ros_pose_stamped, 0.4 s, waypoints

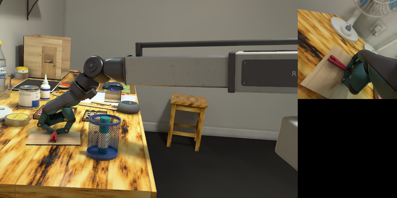R 337 765 749, 0 1 -100, -10 100 1, 0, tips 18 38 104, 20 57 103, 7 32 71, -8 29 64, -18 31 56. Camera -513 596 1082, 97 -11 -23, -9 -99 11
pose: {position: {x: 0.3369, y: 0.7650, z: 0.7487}, orientation: {x: -0.049, y: 0.999, z: 0.003, w: 0.000}}
gripper: {position: 0.0000}
thumb: {thumb_x: 0.0185, thumb_y: 0.0382, thumb_z: 0.1037}
index: {index_x: 0.0195, index_y: 0.0567, index_z: 0.1034}
middle: {middle_x: 0.0067, middle_y: 0.0322, middle_z: 0.0710}
ring: {ring_x: -0.0080, ring_y: 0.0288, ring_z: 0.0644}
little: {little_x: -0.0175, little_y: 0.0307, little_z: 0.0564}

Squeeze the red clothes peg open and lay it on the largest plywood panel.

pose: {position: {x: 0.3370, y: 0.7648, z: 0.7482}, orientation: {x: -0.049, y: 0.999, z: 0.002, w: 0.001}}
thumb: {thumb_x: 0.0184, thumb_y: 0.0339, thumb_z: 0.1042}
index: {index_x: 0.0197, index_y: 0.0573, index_z: 0.1020}
middle: {middle_x: 0.0067, middle_y: 0.0323, middle_z: 0.0715}
ring: {ring_x: -0.0081, ring_y: 0.0289, ring_z: 0.0650}
little: {little_x: -0.0172, little_y: 0.0306, little_z: 0.0578}
